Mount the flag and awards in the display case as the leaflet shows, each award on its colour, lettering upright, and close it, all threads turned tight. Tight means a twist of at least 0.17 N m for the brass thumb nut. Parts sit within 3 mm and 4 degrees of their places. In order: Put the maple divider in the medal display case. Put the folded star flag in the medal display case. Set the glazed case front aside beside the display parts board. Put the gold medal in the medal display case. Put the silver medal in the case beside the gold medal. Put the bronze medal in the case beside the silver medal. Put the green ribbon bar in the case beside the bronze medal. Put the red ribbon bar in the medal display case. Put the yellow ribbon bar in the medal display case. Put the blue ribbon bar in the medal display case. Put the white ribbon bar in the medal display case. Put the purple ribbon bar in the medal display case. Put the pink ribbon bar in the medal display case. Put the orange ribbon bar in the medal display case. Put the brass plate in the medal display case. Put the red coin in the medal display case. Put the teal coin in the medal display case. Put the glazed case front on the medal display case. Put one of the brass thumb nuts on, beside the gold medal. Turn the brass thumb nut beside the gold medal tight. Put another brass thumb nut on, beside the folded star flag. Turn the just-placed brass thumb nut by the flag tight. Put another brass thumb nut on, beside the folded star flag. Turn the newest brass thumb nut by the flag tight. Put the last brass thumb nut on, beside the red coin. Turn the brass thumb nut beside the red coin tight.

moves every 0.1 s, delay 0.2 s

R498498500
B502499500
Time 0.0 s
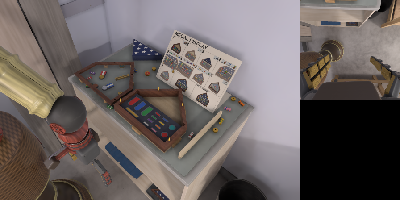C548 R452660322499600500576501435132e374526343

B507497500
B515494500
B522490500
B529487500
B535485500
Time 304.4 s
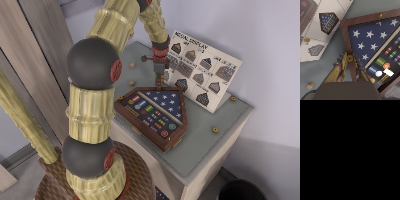C548 R510699457500600500476500403023e485554389

R500498499501564501500
R500498498501563500500
R500498498500560500510
R500498498500539500508
R500498498500516500500
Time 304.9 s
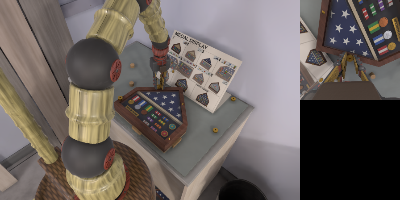C548 R510699458500600500402500478023e485554389

hold
hold
hold
R500499499500496500500
R500499499500475500500
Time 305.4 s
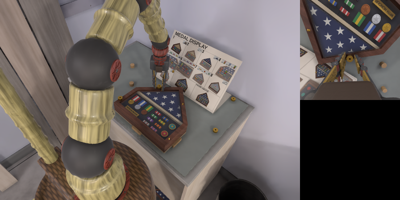C548 R510699457500600500401500513031e485554389

R500498499500452500500
R500498498500439500500
R500498498500436500500
R500498498500435500500
R500498499500435500500
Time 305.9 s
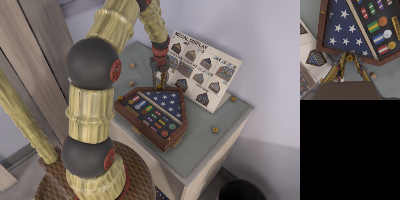C548 R510699458500600500409500459031e485554389

R500498499500436500500
R500498499500436500500
R500498498500436499500
R501498498500436499500
R500498498500435500500
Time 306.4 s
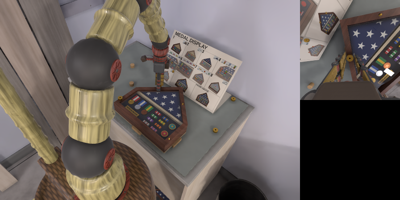C548 R510699458500600500486500401031e485554389

R500498499500435500500
R500499499500436500500
R500499499500436499500
R500498498500436499500
R500498498500435499500
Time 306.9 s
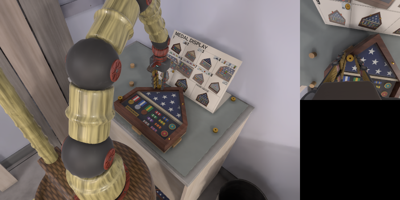C548 R510700457500600500589500454031e486554389

R500498498500435500500
R500498499500436500500
R501498499500436499500
R500498499500436499500
R500498498500435499500
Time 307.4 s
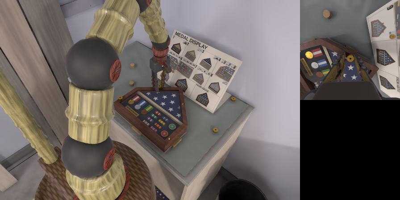C548 R510700457500600500580500560031e486554389

R500498498500435500500
R500498498500436500500
R500498499500436500500
R500498499500436499500
R500498499500439499500
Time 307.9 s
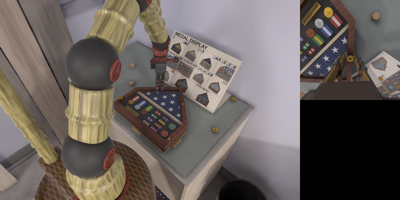C548 R510699457500600500480500598031e486554389

R500498498500460500500
hold
R500498498500498500500
hold
hold
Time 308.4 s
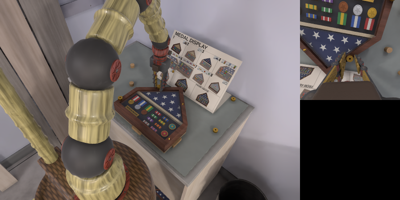C548 R510699457500600500415500553031e486554389

R500499499500500500488
hold
hold
hold
hold
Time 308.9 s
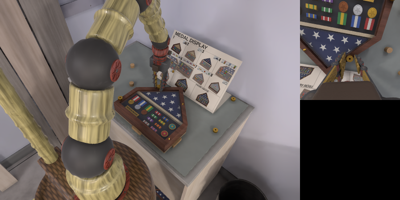C548 R510700457500600500416500554031e485555389

hold
hold
hold
R500498498500513500495
R500498498501537500500
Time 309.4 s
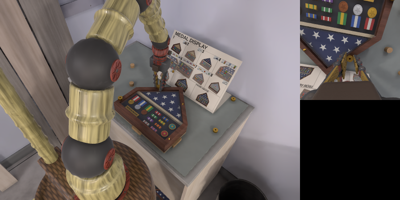C548 R510700458500600500416500554023e485555389

R500498498501556500500
R500498498500563500500
R500498498500564501500
R500498498500565501500
R500498498500565501500
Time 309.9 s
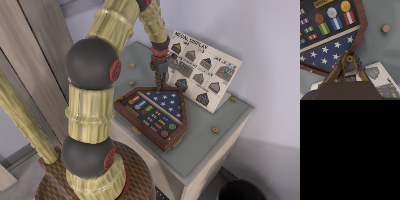C548 R510700458501600500455500590023e485554389

R500498498500565501500
R500498497500564500500
R500498497500564500500
R499498497500565501500
R499498497501565501500
